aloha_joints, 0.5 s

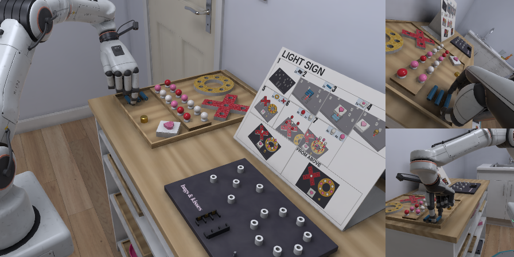R joints -41 43 66 -67 124 97, 573 304 29, 0 -1 -100, -13 -99 0, 26, tips 21 34 177, 21 100 179, 9 62 94, -14 58 84, -30 57 76. Torso joints 386. Base. Camera 51 -742 639, 51 67 -54, 79 -61 0
[-0.711, 0.755, 1.147, -1.173, 2.162, 1.700, 0.19, 0.021, 0.034, 0.177, 0.021, 0.100, 0.179, 0.009, 0.062, 0.094, -0.014, 0.058, 0.084, -0.030, 0.057, 0.076, 0.386, 0.000, 0.000, 0.000]

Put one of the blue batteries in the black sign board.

[-0.712, 0.742, 1.122, -1.208, 2.215, 1.653, 0.08, 0.021, 0.040, 0.176, 0.022, 0.093, 0.177, 0.009, 0.063, 0.092, -0.015, 0.060, 0.081, -0.030, 0.058, 0.075, 0.386, 0.000, 0.000, 0.000]
